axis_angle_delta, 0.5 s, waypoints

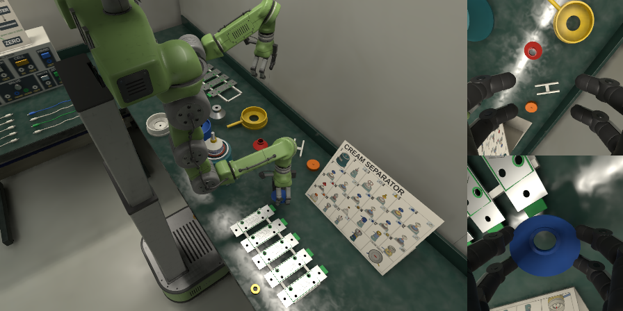R 375 -312 853, -8 -15 -99, 49 85 -17, 60, tips 19 -38 146, 18 38 146, -18 38 146, -18 -38 146. L 545 56 1176, 0 1 -100, 88 48 0, 57, tips 19 37 137, 18 -37 137, -18 -37 137, -18 36 137. Base. Camera -136 -773 1919, 34 54 -77, 83 -55 -2

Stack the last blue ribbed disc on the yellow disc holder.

right position: -5.4 -11.6 7.6; rotation: -0.90 0.44 -0.01 35.6; gripper: 4.5; thumb: 0.0 1.2 -0.2; index: 0.0 -1.9 -0.3; middle: 0.0 -2.0 -0.4; ring: 0.0 2.0 -0.4
left position: 0.0 0.0 0.0; gripper: 5.7; thumb: 0.0 0.0 0.0; index: 0.0 0.0 0.0; middle: 0.0 0.0 0.0; ring: 0.0 0.0 0.0
base: 0.0 0.0 0.0
